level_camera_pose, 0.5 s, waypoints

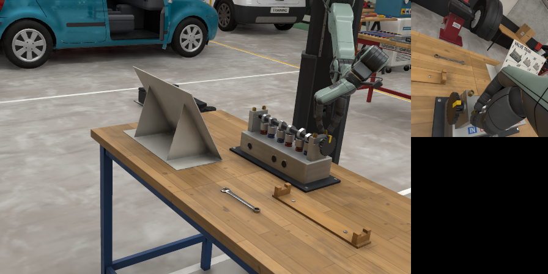R 426 501 1497, 0 100 -1, -100 0 -2, 0, tips 19 43 149, 22 69 150, 8 54 76, -14 52 67. Base. Camera 1549, 2 35 94, 100 -7 0
R606625624500600499400500498000t500500500i500500500m500500500r500500500 B500500500

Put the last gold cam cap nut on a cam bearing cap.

R606626624500600500404500527000t503519493i503482493r500499501 B500500499
